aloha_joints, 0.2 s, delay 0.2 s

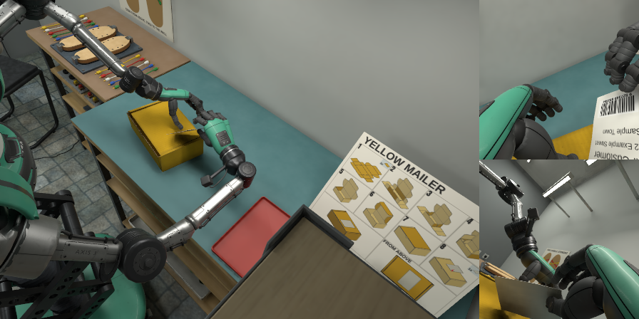R joints 50 19 -34 59 134 -76 -89, 550 -5 163, -4 88 -47, -1 47 88, 17, tips 15 30 125, 21 62 125, 4 62 125, -12 63 122, -28 65 109. L joints -63 137 46 111 22 -31 128, 567 89 103, 21 -44 -87, -98 -7 -20, 65, tips 15 -7 124, 21 -86 126, 4 -87 125, -12 -87 122, -27 -89 109. Torso joints 272. Base. Camera 242 -609 826, 40 50 -76, 84 -53 10
[-1.096, 2.383, 0.800, 1.931, 0.382, -0.538, 2.228, 0.67, 0.015, -0.007, 0.124, 0.021, -0.086, 0.126, 0.004, -0.087, 0.125, -0.012, -0.087, 0.122, -0.027, -0.089, 0.109, 0.881, 0.330, -0.586, 1.024, 2.346, -1.330, -1.553, 0.18, 0.015, 0.030, 0.125, 0.021, 0.062, 0.125, 0.004, 0.062, 0.125, -0.012, 0.063, 0.122, -0.028, 0.065, 0.109, 0.272, 0.000, 0.000, 0.000]

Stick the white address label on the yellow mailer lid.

[-1.073, 2.367, 0.787, 1.941, 0.395, -0.527, 2.214, 0.65, 0.015, -0.010, 0.124, 0.021, -0.085, 0.126, 0.004, -0.084, 0.125, -0.012, -0.085, 0.122, -0.028, -0.088, 0.109, 0.877, 0.332, -0.585, 1.031, 2.345, -1.326, -1.551, 0.17, 0.015, 0.031, 0.125, 0.021, 0.061, 0.125, 0.004, 0.062, 0.125, -0.012, 0.062, 0.122, -0.028, 0.064, 0.109, 0.272, 0.000, 0.000, 0.000]
